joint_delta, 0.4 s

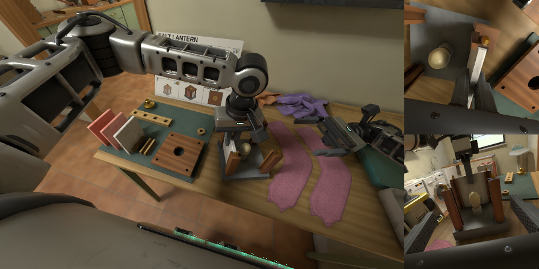R joints 57 50 -75 55 -16 101 -111, 437 -236 142, -28 96 -1, 96 28 0, 110. L joints 93 15 -96 104 92 -84 -74, 365 -9 132, 0 0 -100, -29 96 0, 10. Torso joints 464. Base. Head 14 52. Camera 113 18 470, 60 15 -79, 24 -97 0

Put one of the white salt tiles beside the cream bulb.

L498502499503496503501491 B500500500
